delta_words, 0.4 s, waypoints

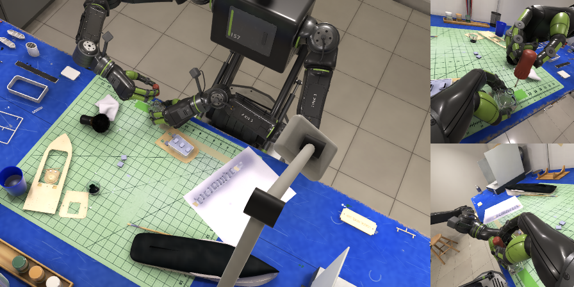R -92 1216 897, 86 47 20, 25 -4 -97, 14, tips 17 34 123, 23 64 126, 6 61 125, -10 43 56, -22 42 50. L -75 1326 894, -60 65 48, 62 0 78, 35, tips 16 -23 124, 24 -72 125, 6 -73 125, -9 -40 60, -21 -40 54. Camera 2110, 7 86 50, 100 -8 0

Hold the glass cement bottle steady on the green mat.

R down 1 near 1 close 14t501513495i499493498m499495498r501499500l501500500 L away 1 close 14t502474492i498514497m499514496r499499496l500499498
